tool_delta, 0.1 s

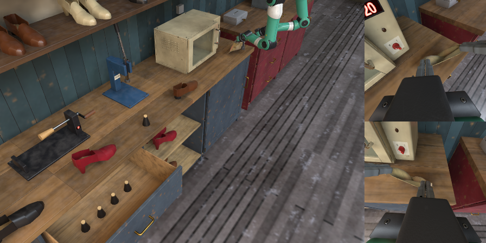R 565 1097 2376, -64 59 49, 62 1 79, 2. L 459 1099 2311, -17 59 79, 98 1 21, 2. Base. Camera 2139, 0 65 76, 100 0 0

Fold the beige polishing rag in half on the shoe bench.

R523502457508506494498 L521519453508507494503
